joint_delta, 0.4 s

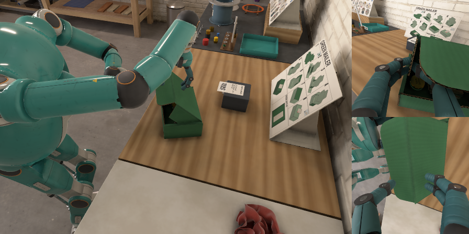R joints 110 35 -64 68 101 -105 66, 529 -27 203, -17 5 -98, 98 -10 -18, 61, tips 0 -40 145, 12 38 146, -12 38 147. L joints 55 39 -58 129 -24 -93 172, 528 103 115, 97 4 -26, 7 -99 11, 0, tips 0 8 144, 12 -5 146, -12 -8 147. Torso joints 432. Base. Camera 423 -755 742, 12 71 -70, 99 -15 1

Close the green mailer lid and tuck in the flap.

R511439473422504489447501t500500500i500500500m500500500 L498500500498499503503500t500475486i500519489m500524487 B500500500
